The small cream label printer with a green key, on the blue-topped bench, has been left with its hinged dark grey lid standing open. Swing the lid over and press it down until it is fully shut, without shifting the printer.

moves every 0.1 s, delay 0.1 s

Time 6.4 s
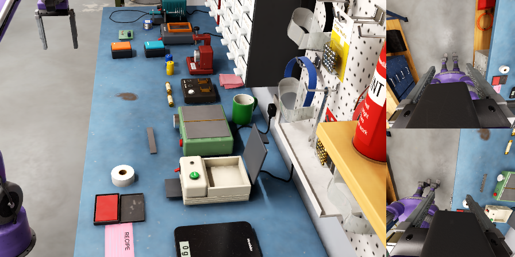C537 R409647537503600502599496515080e376626456 L331638535502600500599498515080e302635470

hold
R507501497501502500500
R518504491502504499500
R531507485503507498500
R542509480504511497500
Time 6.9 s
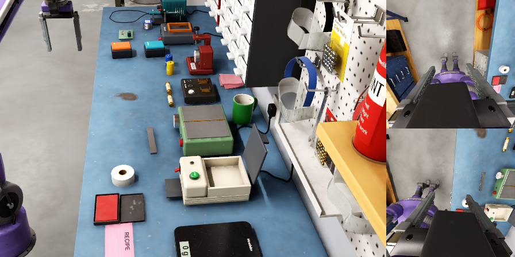C537 R414648534504600504599495511080e375625454 L331638535502600500599498515080e302635470

R547510478505513496500
R548510477505515495500
R547510478505516495500
R544509478506516495500
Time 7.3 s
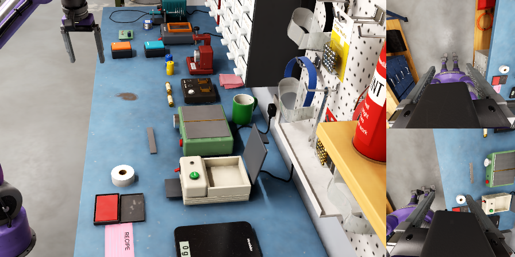C537 R431652525510599509599490493080e371625447 L331638535502600500599498515080e302635470

R541509480506517495500
R540509481506517495500
R538509482506516494500
R537508483506516494500
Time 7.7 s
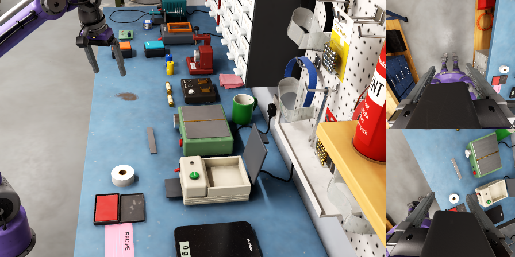C537 R450657514521597515592485465080e366625445 L331638535502600500599498515080e302635470

R536507484506517495500
R536507485506517495500
R537507485506516495500
R537508484506516495500
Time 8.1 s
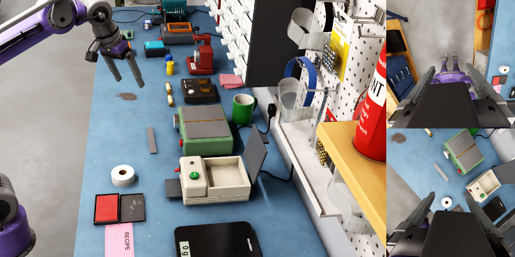C537 R465660507532593517579483442080e363626446 L331638535502600500599498515080e302635470

R538509484506516495500
R539509484506516495500
R540508485506517495500
R540508485506517495500
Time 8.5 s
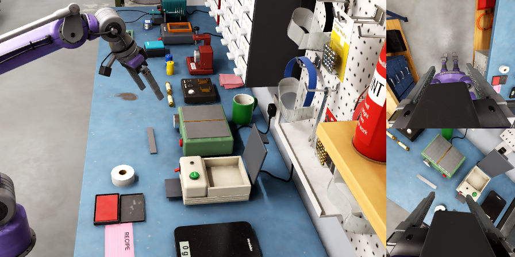C537 R481665500543589516562485423080e365626448 L331638535502600500599498515080e302635470

R541508485506516496500
R543508485506516496500
R545509484506516495500
R547510483506516495500
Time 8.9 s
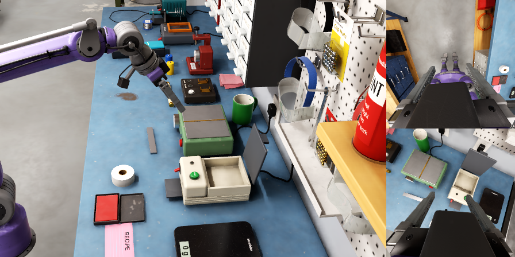C537 R498669493552584512540489409080e371625452 L331638535502600500599498515080e302635470

R548511483505515495500
R549511483504514496500
R550511485504511497500
R551512487503508498500
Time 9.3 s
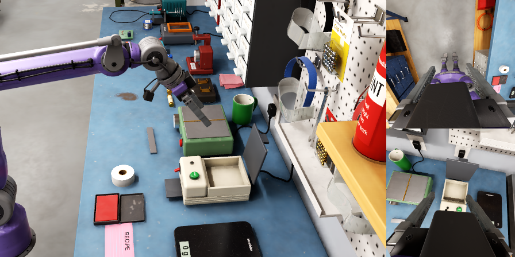C537 R519674486559580506518494402080e383626455 L331638535502600500599498515080e302635470

R546511491
R538508495500501499500
R526505499
R514502501
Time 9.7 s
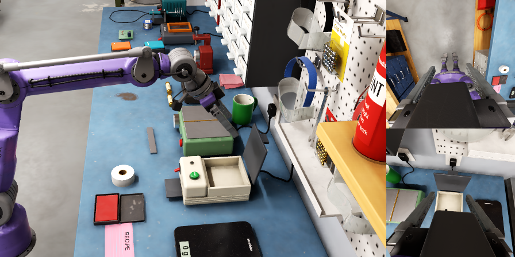C537 R537678482561579505513496401080e399629458 L331638535502600500599498515080e302635470

R506500501
R502500500
hold
hold
R501500501500500500484
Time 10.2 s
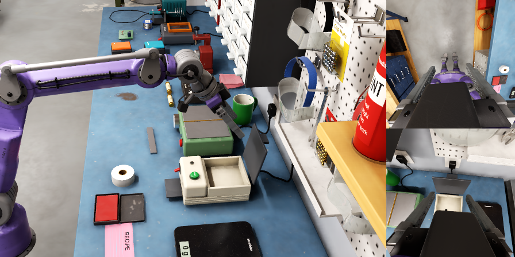C537 R540679482561579505513496401080e403630458 L331638535502600500599498515080e302635470

R509501502
R518503503500500501476
R527506503
R533510504500500501500
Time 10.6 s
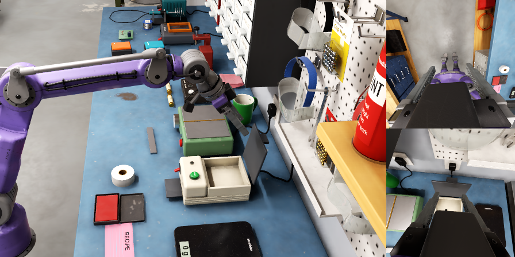C537 R545679483560580505513496401056e407632459 L331638535502600500599498515080e302635470

R533515506500499502500
R530518506
R525519505500500501500
R519518503
